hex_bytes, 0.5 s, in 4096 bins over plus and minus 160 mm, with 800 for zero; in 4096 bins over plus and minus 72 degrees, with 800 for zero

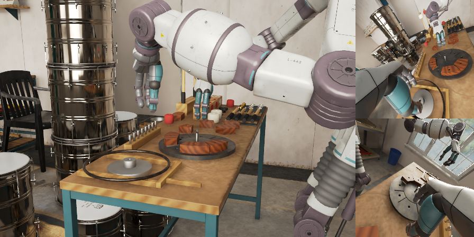R 109 287 1383, 0 100 -1, -25 -1 -97, 67, tips 21 14 153, 30 102 154, 5 102 154. L -80 175 972, 0 100 1, 33 0 -94, 50, tips 21 -23 153, 29 -93 154, 6 -93 154. Camera 390, 0 22 98, 100 -1 0

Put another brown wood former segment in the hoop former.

7C03667F98047FF8476FF800800800800800800800800800800801800800800800944800800800800800800800800800
